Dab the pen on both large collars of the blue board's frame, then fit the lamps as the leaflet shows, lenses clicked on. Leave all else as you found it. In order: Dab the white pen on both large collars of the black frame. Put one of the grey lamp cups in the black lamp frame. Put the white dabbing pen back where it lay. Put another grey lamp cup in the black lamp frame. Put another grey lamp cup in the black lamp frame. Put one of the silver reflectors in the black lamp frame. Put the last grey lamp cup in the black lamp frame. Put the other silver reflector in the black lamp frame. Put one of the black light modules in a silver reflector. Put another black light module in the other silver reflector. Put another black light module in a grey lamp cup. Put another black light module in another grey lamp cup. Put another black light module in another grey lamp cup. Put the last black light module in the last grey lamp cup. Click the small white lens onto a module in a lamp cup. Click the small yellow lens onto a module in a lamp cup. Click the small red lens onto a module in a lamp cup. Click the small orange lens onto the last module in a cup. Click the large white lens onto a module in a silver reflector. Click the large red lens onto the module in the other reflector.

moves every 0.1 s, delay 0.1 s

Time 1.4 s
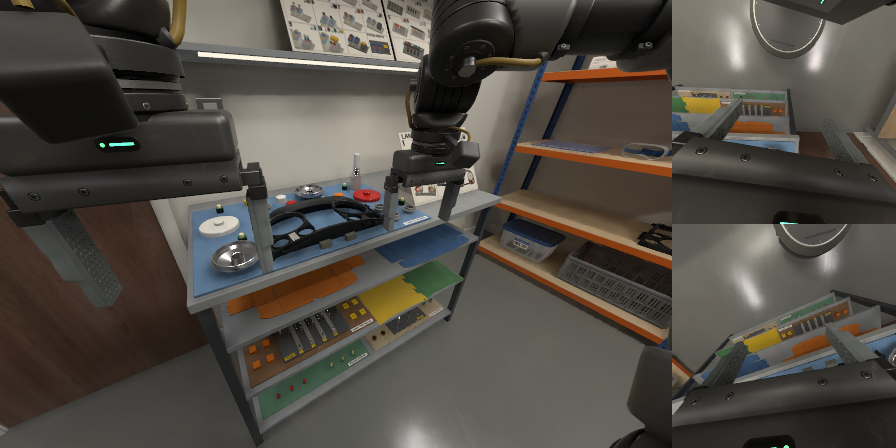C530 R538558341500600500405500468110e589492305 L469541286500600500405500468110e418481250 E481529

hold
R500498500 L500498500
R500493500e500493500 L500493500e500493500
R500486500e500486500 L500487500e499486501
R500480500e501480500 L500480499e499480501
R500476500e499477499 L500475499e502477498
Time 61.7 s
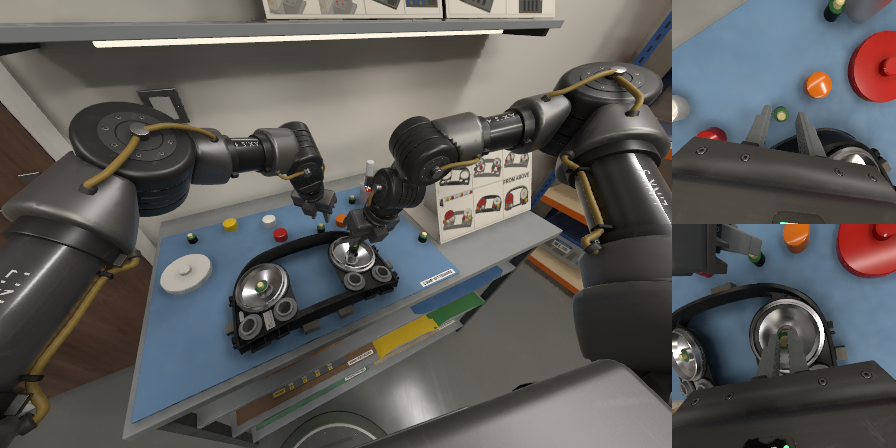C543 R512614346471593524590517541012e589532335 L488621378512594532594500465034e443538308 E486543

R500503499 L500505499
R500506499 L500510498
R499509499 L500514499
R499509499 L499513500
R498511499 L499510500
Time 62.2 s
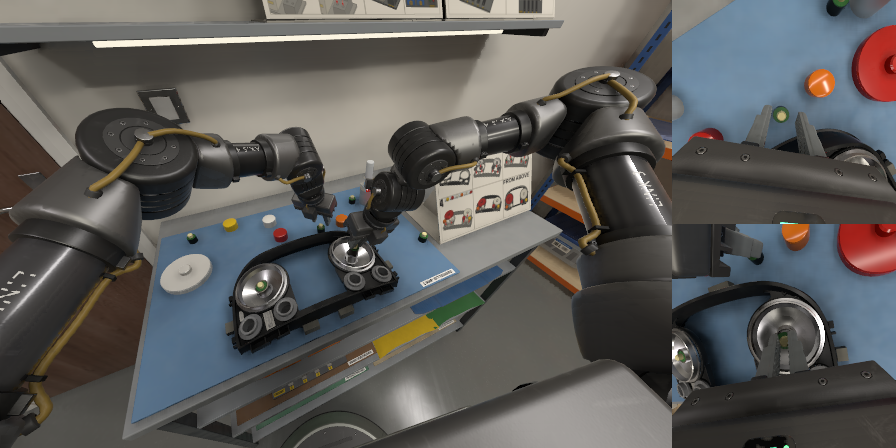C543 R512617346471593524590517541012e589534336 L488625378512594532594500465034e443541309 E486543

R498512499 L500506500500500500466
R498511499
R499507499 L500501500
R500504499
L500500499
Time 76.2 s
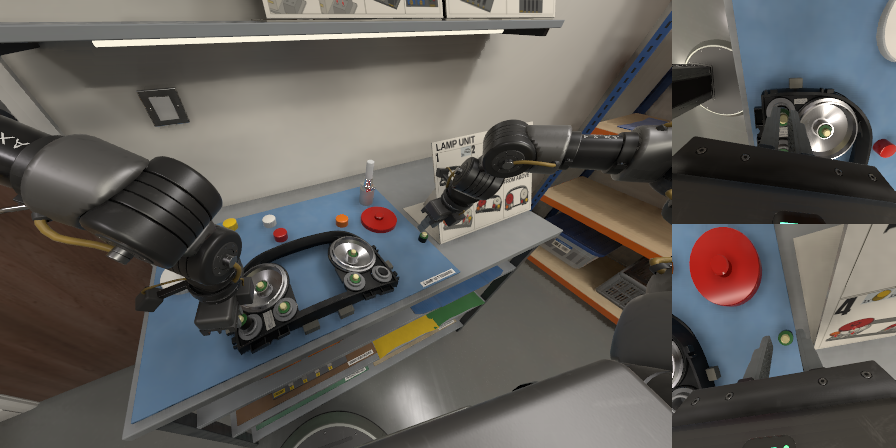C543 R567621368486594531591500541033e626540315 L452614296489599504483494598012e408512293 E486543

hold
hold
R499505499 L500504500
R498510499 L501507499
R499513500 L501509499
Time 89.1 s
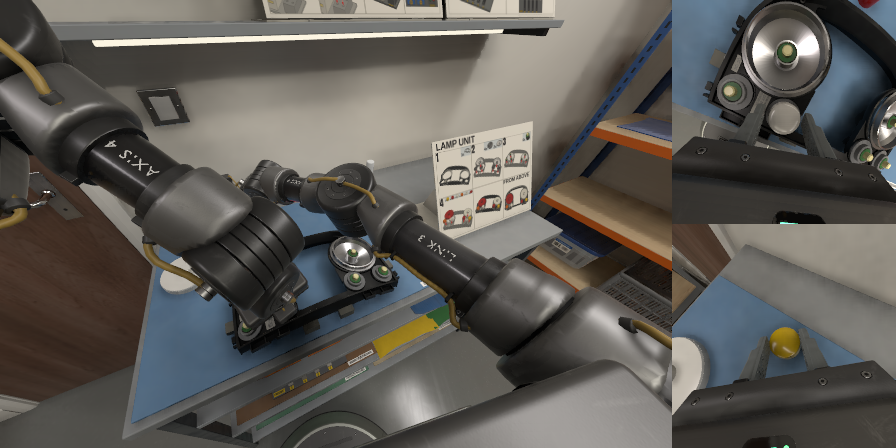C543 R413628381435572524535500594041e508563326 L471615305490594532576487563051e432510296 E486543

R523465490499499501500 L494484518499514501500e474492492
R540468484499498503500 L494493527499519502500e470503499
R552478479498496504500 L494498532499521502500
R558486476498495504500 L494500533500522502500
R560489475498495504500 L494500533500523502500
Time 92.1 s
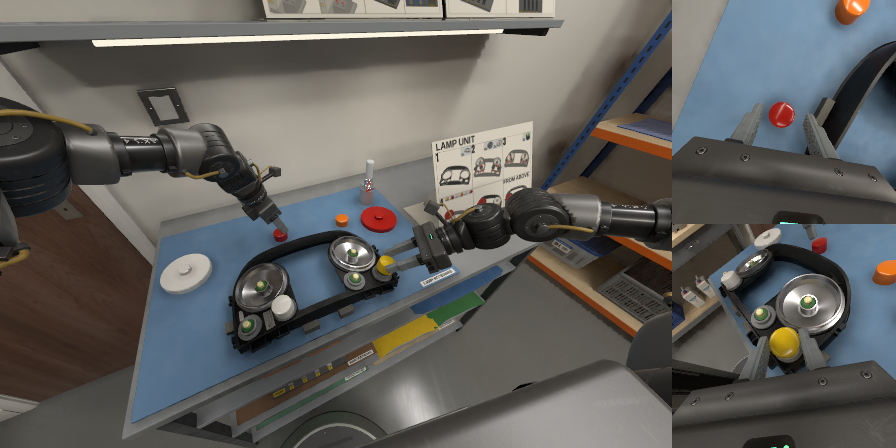C543 R530616331416555500508512599041e641559301 L458624370526594522564500423056e409535304 E486543

R497509499 L500520500
R498509498 L500514500
R498508499 L500508500500500500460
R498507499e497498504 L500503500500500500460
R498508499e497499505 L500502500500500500460
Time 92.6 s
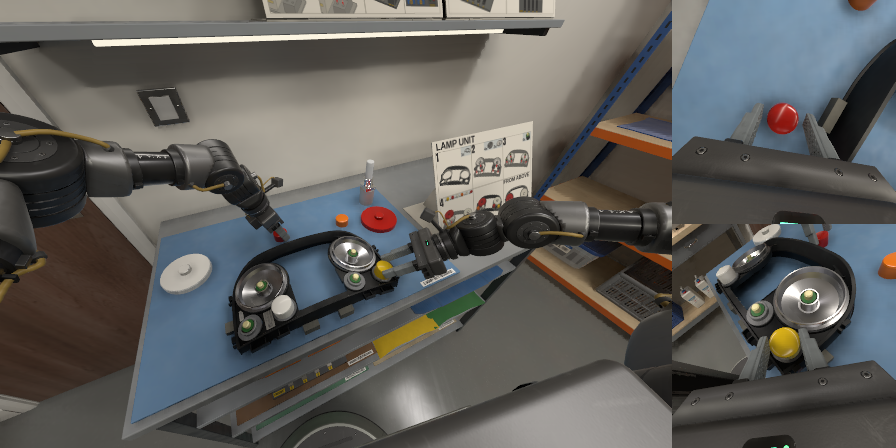C543 R528620331416554500508512599041e640560303 L458630371526594522564500423055e409540305 E486543

R499509499
L500501500499500500460
L500501500499500500490
R499508499 L500501500500500500490
L500501500500500500490
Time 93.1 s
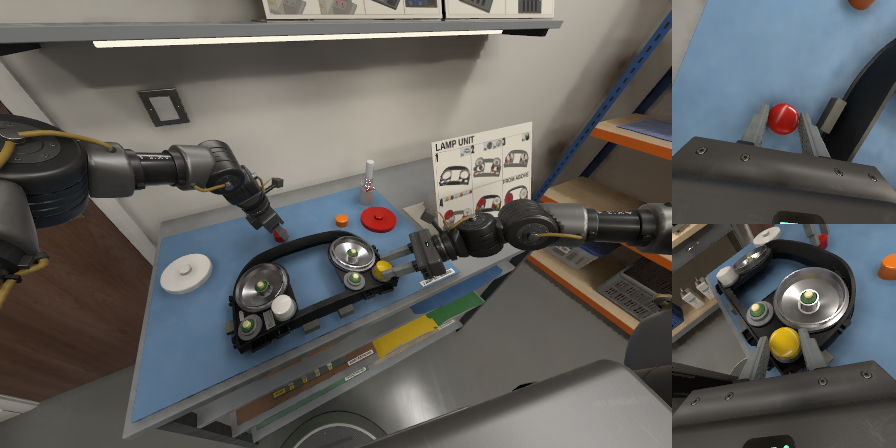C543 R528620331415553501508512599041e640560303 L458630371526594522564501423041e409540305 E486543

hold
hold
L499501501
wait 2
R500505499
R500502499499500498515
R500501500499500498510
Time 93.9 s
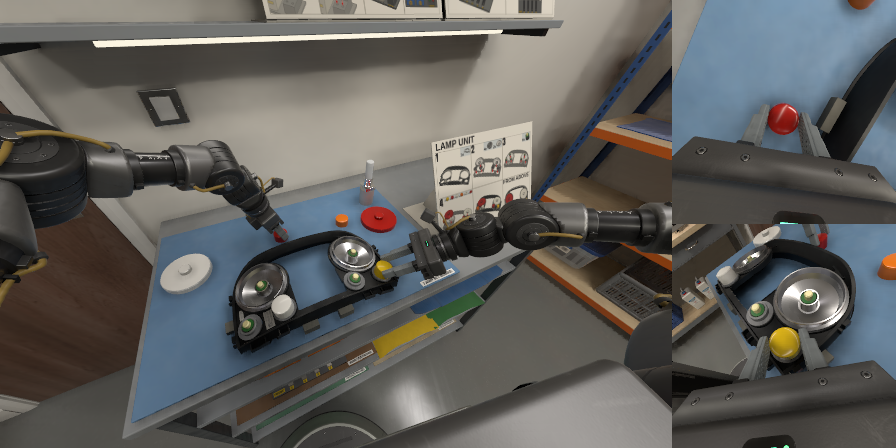C543 R529620331416554501508512599043e640560303 L458630370526594522564500423041e409539305 E486543

R500501500
hold
R500498500 L499500501
R503487501 L499495501
R504476504500499499506 L500487500
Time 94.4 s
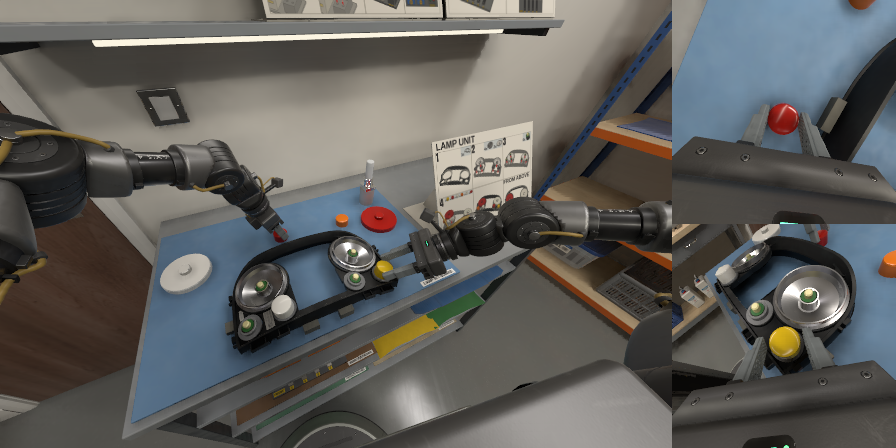C543 R529618331416555500508513599051e640559302 L458629370526594522564500423041e410539304 E486543

R500476514500497496500 L504471497
R492484524500494492500 L508459493e503469492
R485492533500491489500 L519460485499500501500
R482498537501490487500 L530469475498500502500
R481500539502489487500e452473543 L539478468498500503500
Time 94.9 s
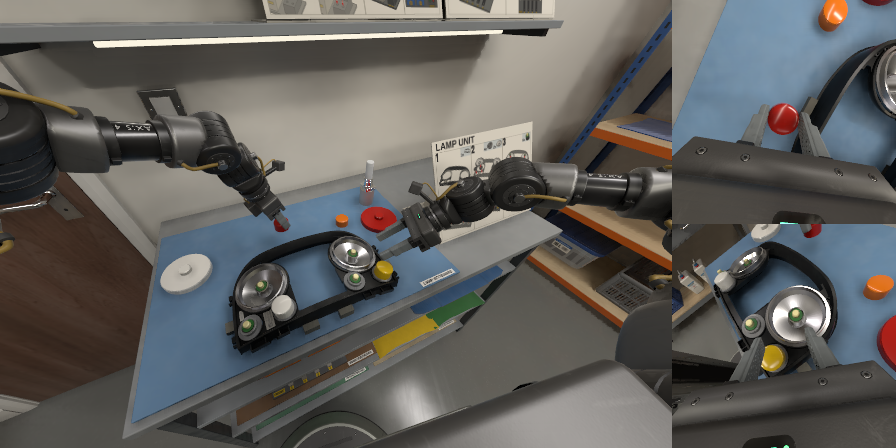C543 R525611344425566491498512599057e629550315 L465613364525595521564500423041e412526301 E486543

R481501538502489487500 L542484465499501503500
R481502538504489487500 L543489463499501503500
R479503538505489487500 L544493463498500502500
R480504539505489487500 L543496464498500502500
R480505539506489487500 L543499464498500503500
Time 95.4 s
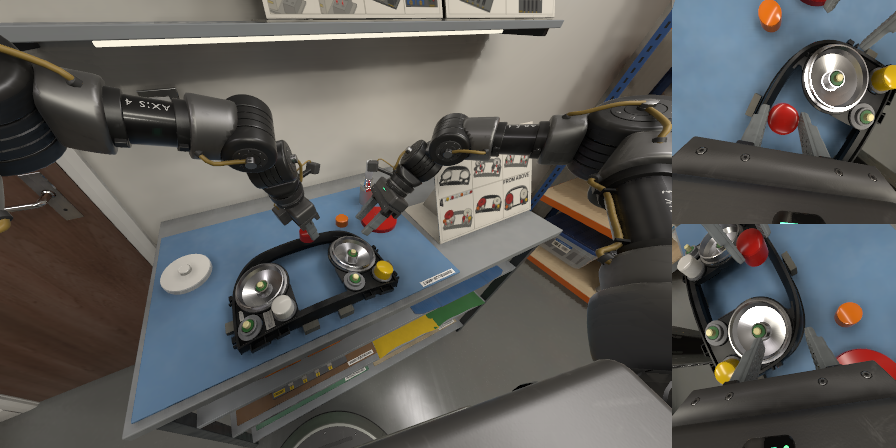C543 R515612364445582482481508598057e600538333 L487607346520596519564502423041e424518300 E486543

R480506539507488488500 L544500463499500503500
R480508538508488488500 L544501463499500503500
R482510536508489489500 L541504465499500502500e538495497
R483512533508489490500 L537506468498500502500
R489515523506493493500 L527508476
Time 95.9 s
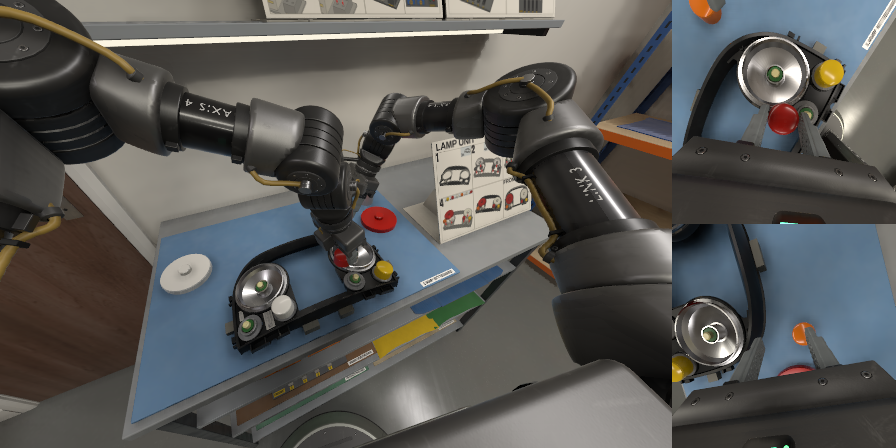C543 R505616382465592484462502592057e564534340 L508609328515597517564503423041e443516299 E486543

R495517512504496497500 L518509483499501501500
R500514505502499499500 L509508491
R501507501 L504505497
R500502500 L500503500
hold
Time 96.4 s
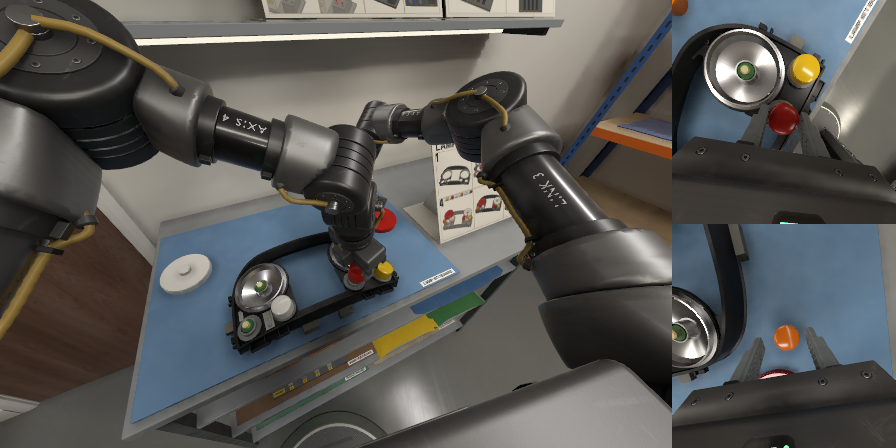C543 R504621386469594486459500591057e558536340 L513612324515598516563503422041e448518300 E486543

hold
hold
hold
hold
R500508500 L498504500
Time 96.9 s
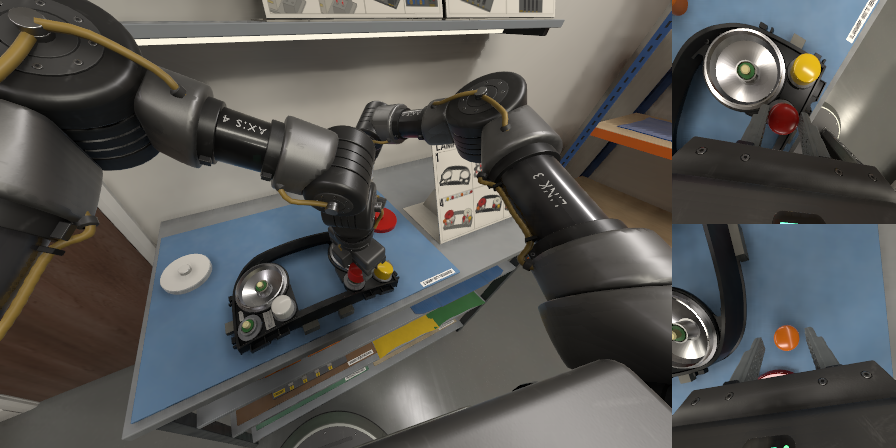C543 R504621386469594486459500591057e559536340 L513612324515598516563503422041e448518300 E486543

R500515500 L498508499
R500521500 L498511499
R500520501 L499511500
R501515500 L499510500
R500507500500500500460 L498508499
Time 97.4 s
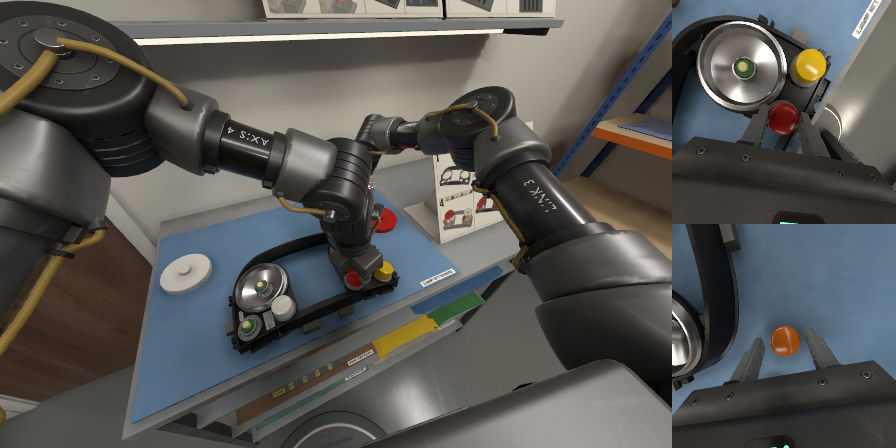C543 R504630386469594486459500591057e558542341 L512617324515598516563503422041e448521301 E486543

R500502499500500500460 L498507498
R500501500500500500460 L498508499
R500501500500500500460 L498508499499499501500
R500501501500500500460
R499501501500500500490
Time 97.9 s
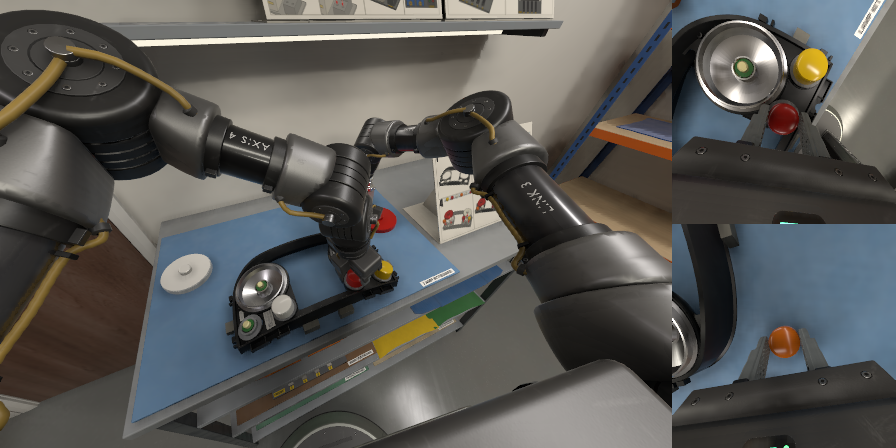C543 R504630386469594486459500591041e558543342 L512617324515597518563504423041e448521302 E486543

R499501501500500500490
R499501501500500500490
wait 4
L499505499
L499502499499500501515
L499501499499500500510
R500501500 L499501499499500500500
hold
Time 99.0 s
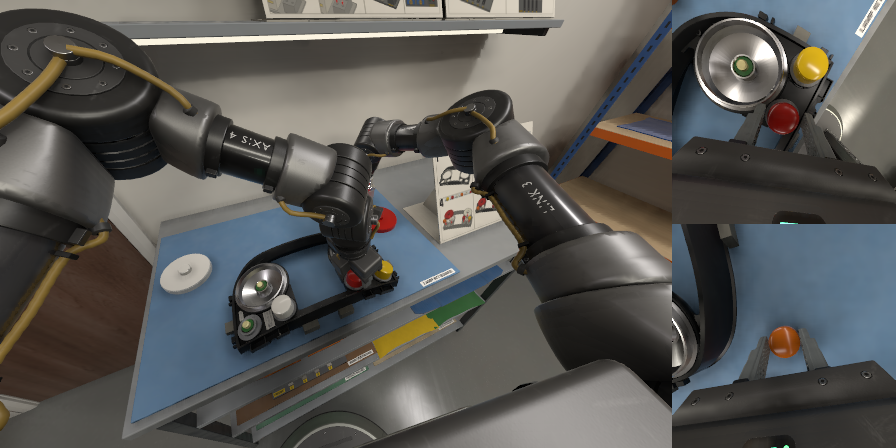C543 R504630386469594486459500591041e558542342 L512617324515597517564504423051e448521302 E486543

L500497501
L502486501
L501474502500500500495
L494465503
R500500500 L483463504501500499500
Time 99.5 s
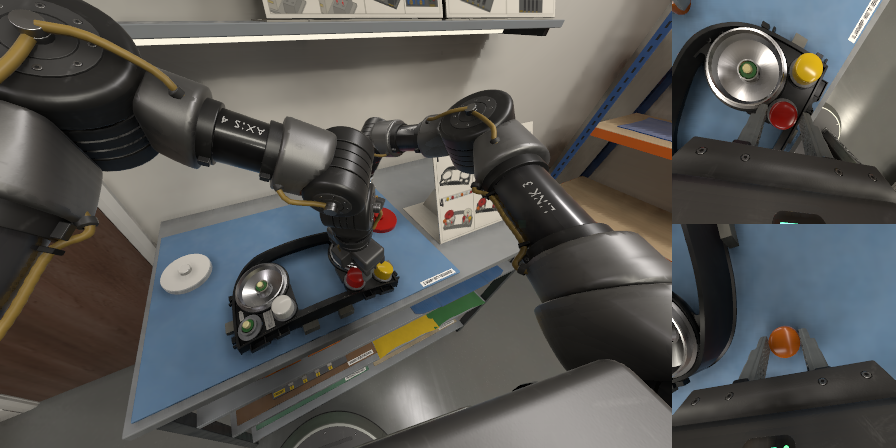C543 R504630386468594486459500591041e558542342 L512609324515598517564504423046e446516299 E486543

R500495500 L465472506501500497500
R499488499 L449485507502500496500e444489494
R494475493500499499500 L441496507502500497500e439495493
R489466485500499498500 L440499506502500497500e438500491
R483467471500498497500e502476494 L441501506502500497500e438505489
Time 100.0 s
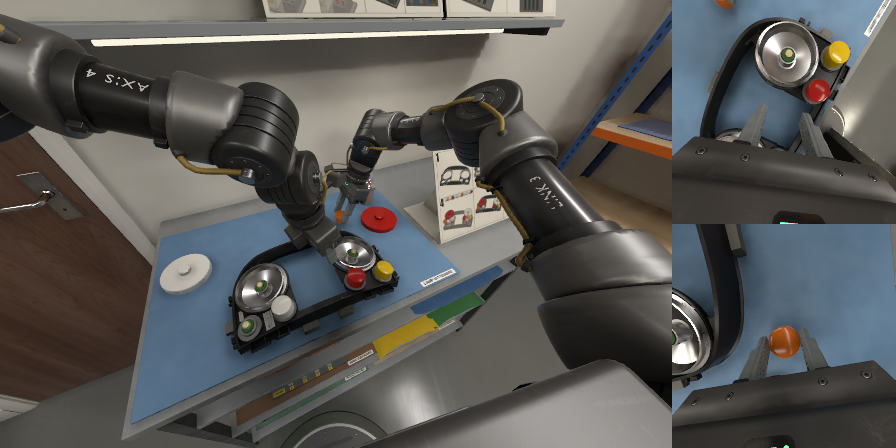C543 R502621383470594486458500591041e559535340 L488601327520596520564503423046e419510295 E486543

R478475460500497497500e501480494 L442503505502500497500e439507486
R474482454500496497500 L441505506502500497500e440510483
R472487454500495497500 L441506506502500497500e443512480
R471490453500495496500 L440507507502500497500e445514477
R471491452501496496500 L441508506502500497500e448516474
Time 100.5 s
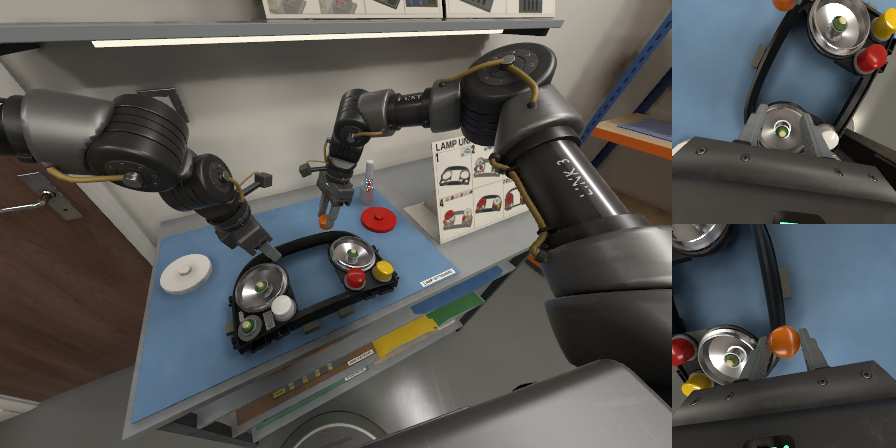C543 R489612361476596485452502588041e557527337 L458603331526594524564502423046e389516285 E486543

R471492451501496496500 L441509506502500496500e450518471
R472493452501496497500 L442510505502500497500
R473494452500496497500 L442510506502500497500
R473495452500496497500 L442511506502500497500
R472496452501496496500 L442513506502500497500
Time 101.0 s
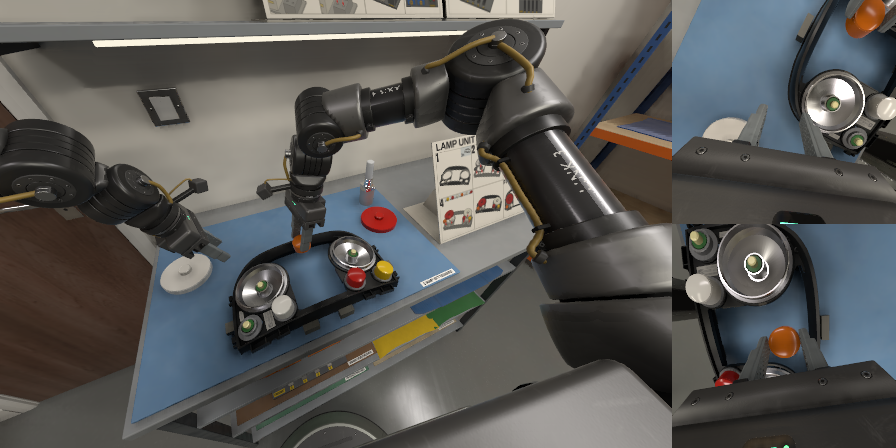C543 R475609336483598485446503584041e546522334 L428608333532591527563501423046e366526270 E486543

R471497451501496496500 L443514506502500497500
R472498451501496496500 L447516505502500497500e478517476
R472499452501496497500 L454518504502499498500
R473501452501496497500 L468519503501499499500
R474503453501496497500 L483518502501500499500
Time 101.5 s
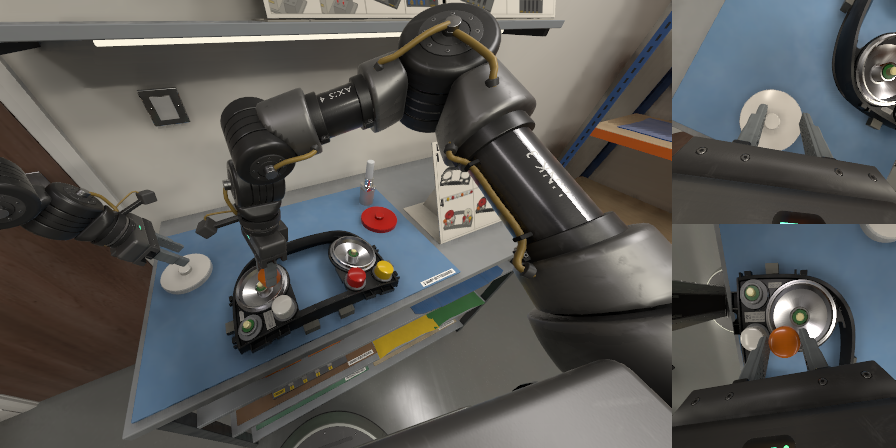C543 R460608312491599487441505580041e527519326 L403617336536589530564500423046e356535260 E486543

R476506455501496497500 L494514501
R479510460501497497500 L499508501
R488515473
R497518488500499499500
R502513498
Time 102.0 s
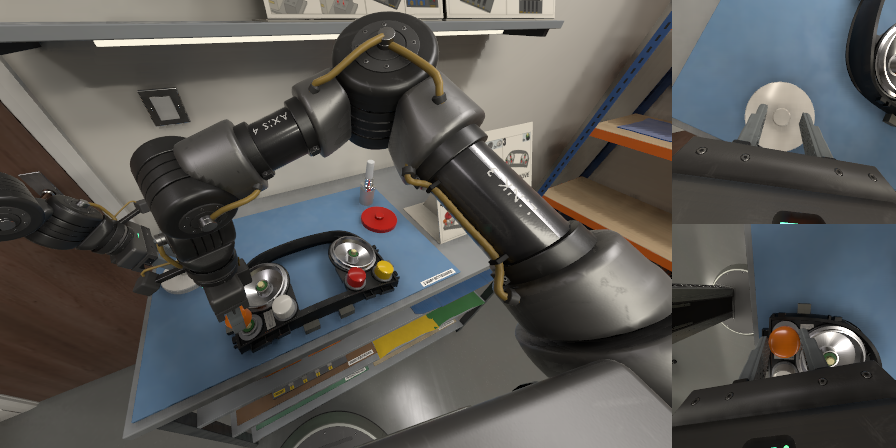C543 R452614295496599488438507578041e512522320 L402621336536588530563500423046e355538260 E486543

R502507501
hold
hold
hold
L500500500
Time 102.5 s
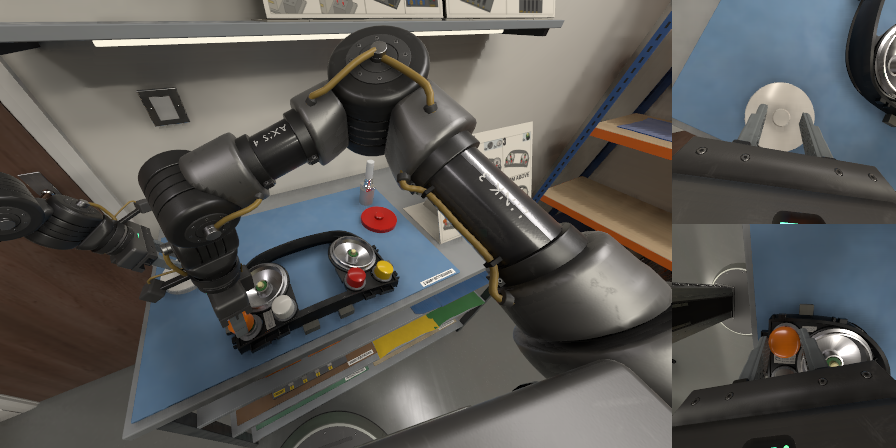C543 R452616295496599488437507578041e511524320 L401621336536588530564500423046e355538260 E486543

hold
hold
R502505500 L500506500
R503510501 L500512500
R503511502 L500516500
R503510502 L500516500
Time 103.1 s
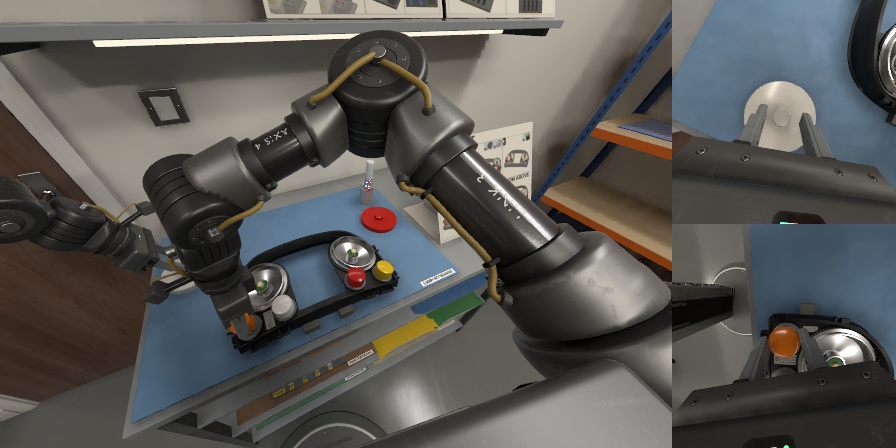C543 R453618295496599488437507578041e511526321 L401624336536588530564500423046e355540261 E486543

R503509501 L500512500e498510501
R502508501 L500506500500500500460e498509500
R502507501 L500502500500500500460e498507499
R502508501 L500501500500500500460
L500501501500500500460
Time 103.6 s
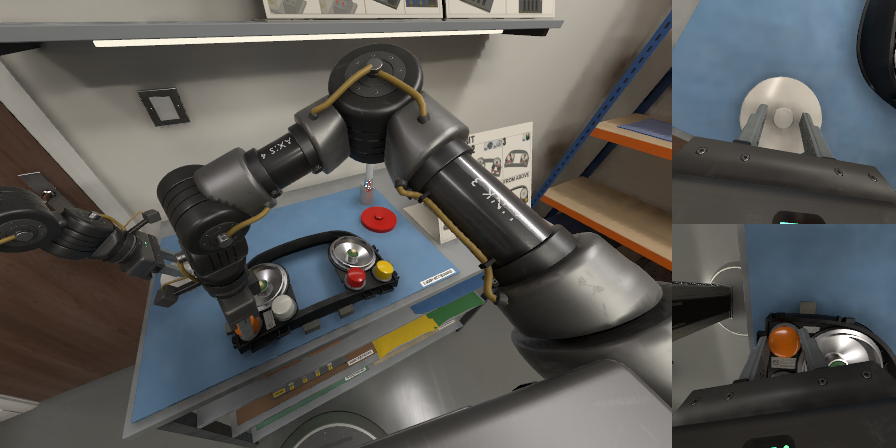C543 R454621296495599488437506578041e512527322 L401628336536588530563500423036e354544261 E486543

R502508501 L500501501500500500471
hold
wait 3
R501504500
R501502500500500500514
R500501500500500500510
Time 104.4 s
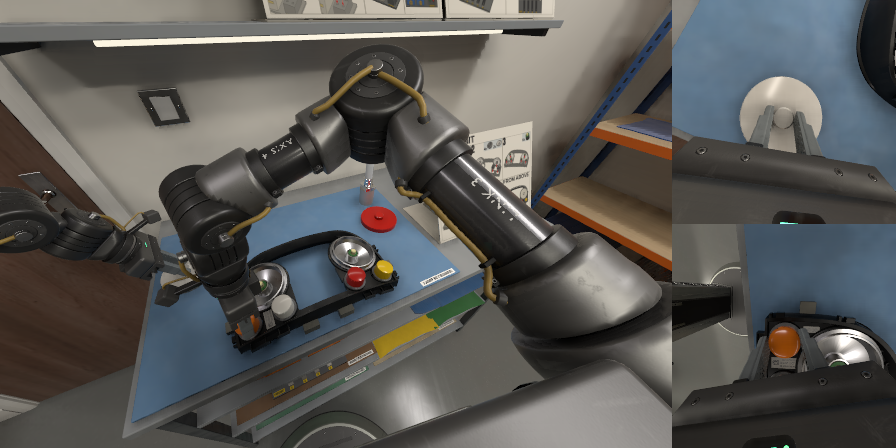C543 R454621296495599488437506578041e512527322 L401628336536588530563500423028e354544261 E486543

hold
hold
hold
hold
R500498500 L500500501
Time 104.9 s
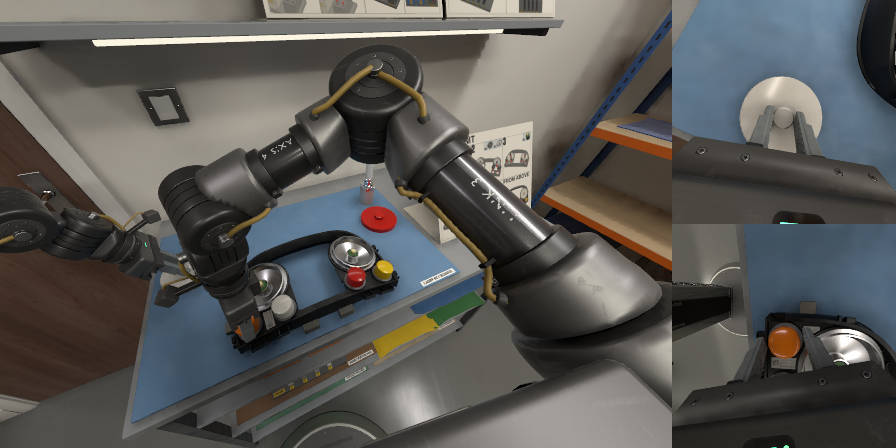C543 R454621296495599488437506578051e511527322 L401628336536588530563500423028e354544261 E486543

R497487499 L500495501
R497476500500501500495 L502487501
R507473511500505501500 L510473501
R520477525499511502500e533484513 L522464501499500501500
R533485539499515503500 L538467503499500502500
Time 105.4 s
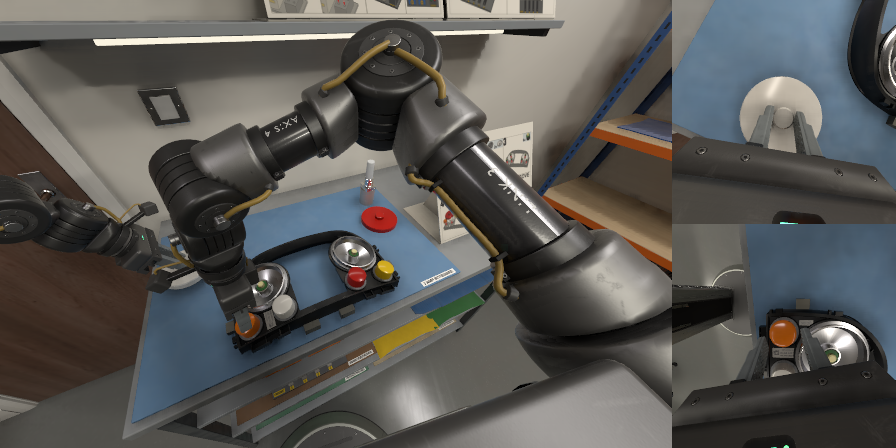C543 R457612300493599488443506582046e519521324 L405619337536588530564500423028e356539261 E486543

R540493546499517503500 L552475506499500503500
R542498547499518503500 L557483506499500502500
R541499547499519503500 L558486506499500502500e532482533
R541499547500519503500 L558489505499500502500e536482534
R542499547500519504500 L559490505499500502500e539484534
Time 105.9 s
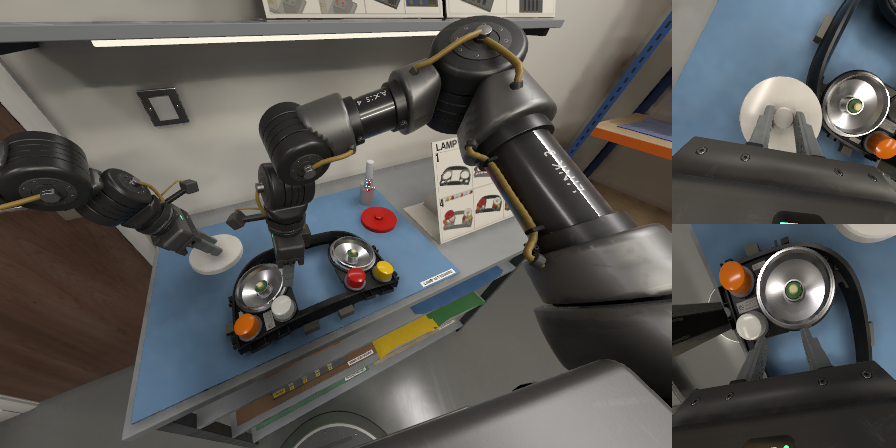C543 R476610324484598490472505596046e547522334 L433610339532590528564502423028e369530276 E486543

R543500547500519504500 L560490505499500502500e542486533
R543501547501519503500 L560492505499500502500e546488532
R542502548501518503500 L560493505499500502500e549489530
R541502548501518503500 L559494505499501502500e551490528
R541502547501519503500 L559495505e553492525
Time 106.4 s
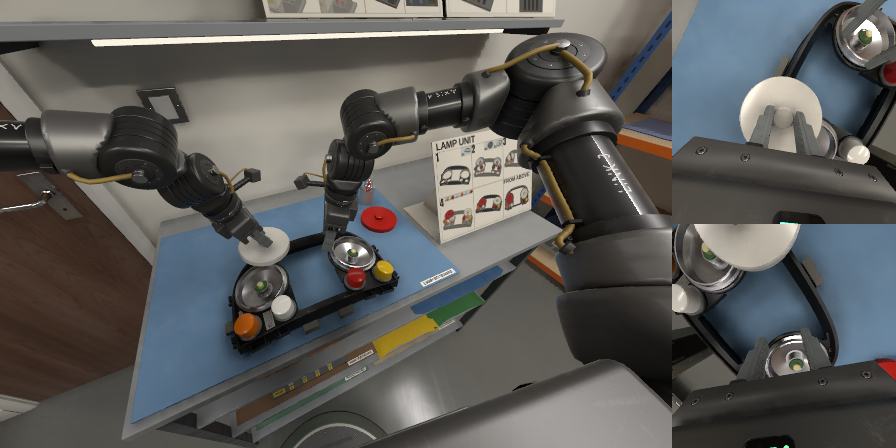C543 R498610348476597498504503600046e574526336 L463606342528592526563502423028e393523292 E486543

R542503547502519503500 L559496505499500502500
R542504548502519503500 L559497505499500502500
R542504548502519503500 L559498505499500502500
R542505548503519503500 L559500505499500502500
R542507547503519503500 L559501505500500502500
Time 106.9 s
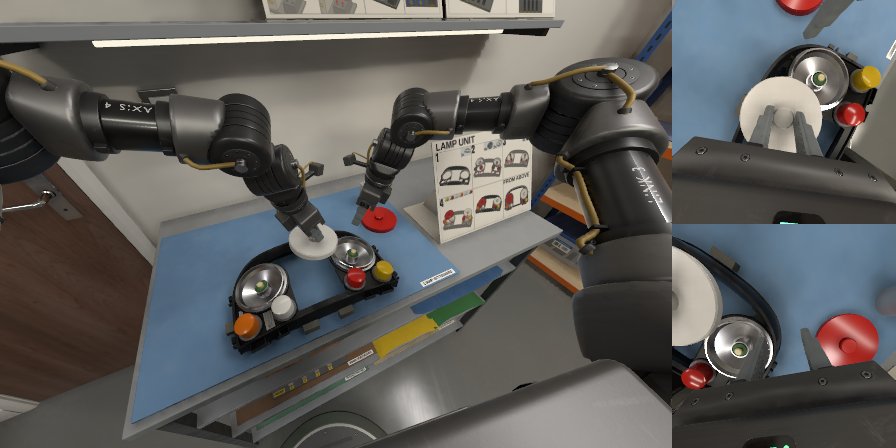C543 R519612373471595510537502593046e591532334 L493605345525594524563503423028e423522302 E486543

R540509545503518502500e517510497 L556504504500500502500
R536512540502516502500e512510498 L549508503500500502500
R524515528502511501500 L532513502
R513517515502506500500 L515517500500500500500
R503513506 L503513500
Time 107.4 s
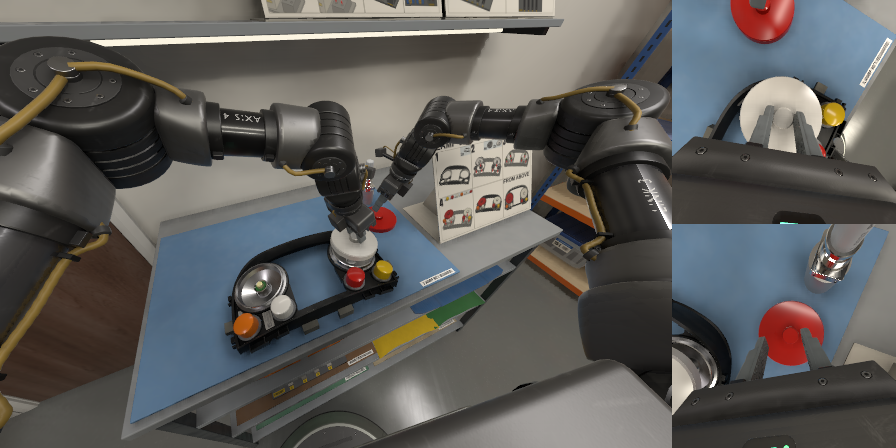C543 R534619390472594519558501582046e596538334 L513610347522595524563505423028e444526304 E486543

R499508502 L499508499
R499502500500500500500
hold
hold
hold
